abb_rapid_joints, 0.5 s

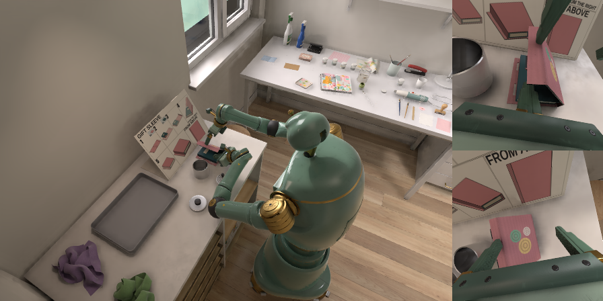R joints 75 7 -41 78 83 -129 -99, 651 -68 108, 33 11 -94, 14 -99 -7, 110. L joints 66 9 -76 100 36 -112 -66, 587 -12 35, 82 3 -57, 4 -100 1, 0. Torso joints 221. Base. Camera -31 720 1187, 39 -53 -76, -80 -59 0
T_ROB_R: MoveAbsJ [75.1,6.7,-40.7,78.1,83.0,-128.9,-99.3], vmax, fine, tool0;
T_ROB_R: g_MoveTo 110.0;
T_ROB_L: MoveAbsJ [66.1,9.1,-76.4,99.6,35.6,-111.7,-65.6], vmax, fine, tool0;
T_ROB_L: g_MoveTo 0.0;
Set_torso [220.9];
Set_base [0.0,0.0,0.0];

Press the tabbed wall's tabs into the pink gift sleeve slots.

T_ROB_R: MoveAbsJ [75.3,6.1,-40.8,77.3,82.3,-128.1,-99.7], vmax, fine, tool0;
T_ROB_L: MoveAbsJ [65.9,9.1,-76.8,97.7,36.7,-109.8,-66.4], vmax, fine, tool0;
Set_torso [219.8];
